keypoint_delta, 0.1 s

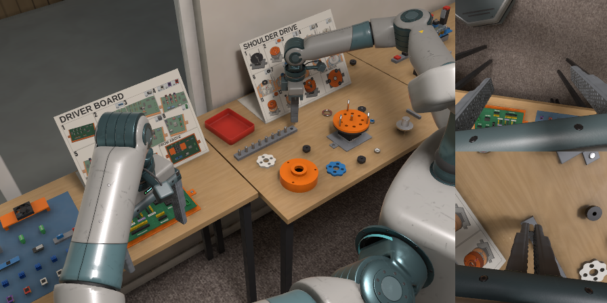R 156 983 1264, 0 100 1, -6 1 -100, 9. L -191 689 534, 0 100 0, -64 0 -77, 128. Base. Camera 1046, -5 66 75, 100 8 0

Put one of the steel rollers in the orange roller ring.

R555459491501500492502500509 L501500500499499500499500500 B500500500
